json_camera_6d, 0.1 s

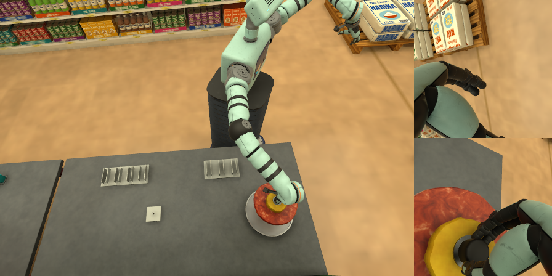R 315 268 975, -12 73 67, 52 -53 67, 24, tips 11 19 104, 20 55 105, 6 57 106. L 764 -550 1215, 5 -11 99, -82 -57 -2, 75, tips 13 4 104, 20 -83 106, 5 -83 105. Base. Camera 2051, -6 -51 -86
{"right": {"position": [0.315, 0.268, 0.975], "rotation": [-0.848, -0.428, 0.313, 0.515, -0.529, 0.674], "gripper": 0.024, "thumb": [0.011, 0.019, 0.104], "index": [0.020, 0.055, 0.105], "middle": [0.006, 0.057, 0.106]}, "left": {"position": [0.764, -0.550, 1.215], "rotation": [-0.566, 0.817, 0.116, -0.823, -0.567, -0.023], "gripper": 0.075, "thumb": [0.013, 0.004, 0.104], "index": [0.020, -0.083, 0.106], "middle": [0.005, -0.083, 0.105]}, "base": [0.000, 0.000, 0.000]}

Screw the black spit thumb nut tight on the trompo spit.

{"right": {"position": [0.314, 0.269, 0.975], "rotation": [-0.524, -0.713, 0.466, 0.821, -0.276, 0.500], "gripper": 0.010, "thumb": [0.013, 0.034, 0.101], "index": [0.019, 0.050, 0.104], "middle": [0.005, 0.048, 0.103]}, "left": {"position": [0.764, -0.549, 1.215], "rotation": [-0.566, 0.816, 0.116, -0.823, -0.567, -0.023], "gripper": 0.075, "thumb": [0.012, 0.005, 0.105], "index": [0.019, -0.083, 0.106], "middle": [0.005, -0.083, 0.105]}, "base": [0.000, 0.000, 0.000]}
